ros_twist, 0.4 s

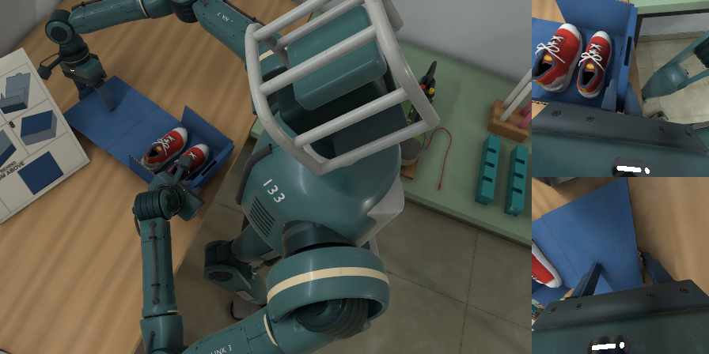R 472 -431 837, -26 23 -94, 71 -62 -34, 75. L 240 -153 855, -36 -62 -70, -75 64 -18, 13. Base. Camera 263 450 1838, -17 -53 -83, -99 10 13

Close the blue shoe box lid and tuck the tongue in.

right_twist: {linear: {x: -0.016, y: 0.011, z: 0.035}, angular: {x: -0.02, y: -0.01, z: 0.00}}
right_gripper: {position: 0.072}
left_twist: {linear: {x: -0.003, y: 0.003, z: 0.001}, angular: {x: -0.01, y: -0.02, z: 0.01}}
left_gripper: {position: 0.000}
cmd_vel: {linear: {x: 0.000, y: 0.000}, angular: {z: 0.000}}
